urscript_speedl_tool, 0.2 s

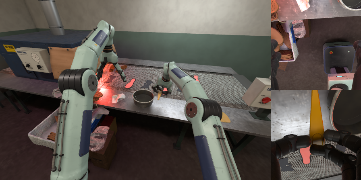R 213 550 761, -3 92 38, -90 -19 39, 9, tips 0 -21 159, 15 23 162, -15 -1 156. L -161 358 660, 0 100 0, 97 0 -25, 152, tips 0 92 177, 15 -91 178, -15 -91 178. Camera 682, 0 57 82, 100 0 0

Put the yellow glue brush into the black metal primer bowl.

speedl(in_tool([0.050, 0.232, -0.005, -0.17, -0.17, -0.14]), a=5) # right
rq_move(255) # right
set_thumb([0.000, 0.000, 0.000]) # right
set_index([0.000, 0.000, 0.000]) # right
set_middle([0.000, 0.000, 0.000]) # right
speedl(in_tool([0.000, 0.000, 0.000, 0.00, 0.00, 0.00]), a=5) # left
rq_move(0) # left
set_thumb([0.000, 0.000, 0.000]) # left
set_index([0.000, 0.000, 0.000]) # left
set_middle([0.000, 0.000, 0.000]) # left
